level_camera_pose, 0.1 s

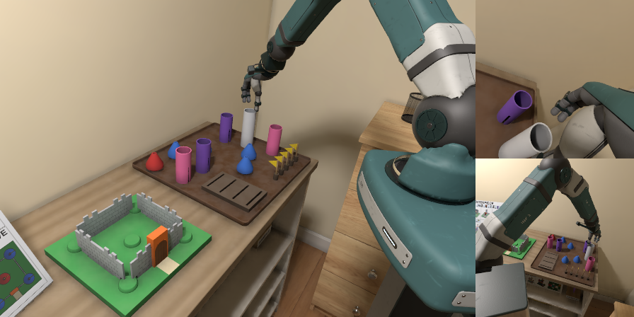R 80 391 1030, 1 100 0, -41 1 91, 64, tips 15 7 124, 21 87 125, 4 86 125. Base. Camera 557, 4 51 86, 100 -9 0
R520598508501600500459501591064t500500500i500500500m500500500 B500500500

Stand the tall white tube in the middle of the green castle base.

R520598508501600501459500591064i500500499m500499500
